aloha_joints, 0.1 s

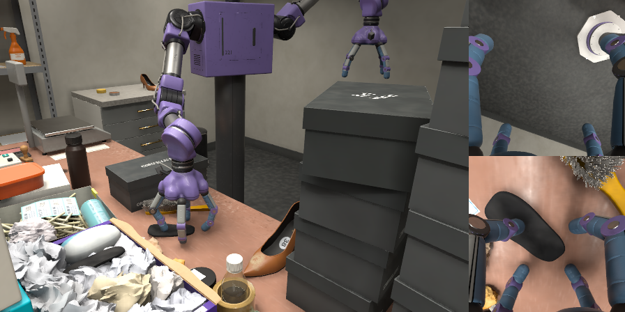R joints 35 20 56 53 -114 -39, 654 -479 768, -1 -2 -100, 42 91 -2, 94, tips 0 -58 178, 57 0 179, 1 56 178, -57 0 179. L joints -6 132 121 -76 76 -87, 443 406 1140, 0 0 -100, 0 -100 0, 195, tips 0 110 179, 110 0 179, 0 -110 179, -110 0 179. Camera 1465 -742 1297, -83 43 -35, 46 89 0
[-0.108, 2.306, 2.105, -1.329, 1.326, -1.511, 1.00, 0.000, 0.110, 0.179, 0.110, 0.000, 0.179, 0.000, -0.110, 0.179, -0.110, 0.000, 0.179, 0.610, 0.355, 0.976, 0.922, -1.982, -0.681, 0.48, 0.000, -0.058, 0.178, 0.057, 0.000, 0.179, 0.001, 0.056, 0.178, -0.057, 0.000, 0.179]

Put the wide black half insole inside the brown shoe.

[-0.113, 2.316, 2.102, -1.318, 1.318, -1.513, 1.00, 0.000, 0.110, 0.179, 0.110, 0.000, 0.179, 0.000, -0.110, 0.179, -0.110, 0.000, 0.179, 0.612, 0.347, 0.947, 0.892, -1.947, -0.702, 0.49, 0.000, -0.057, 0.179, 0.058, 0.000, 0.179, 0.000, 0.058, 0.179, -0.058, 0.000, 0.179]
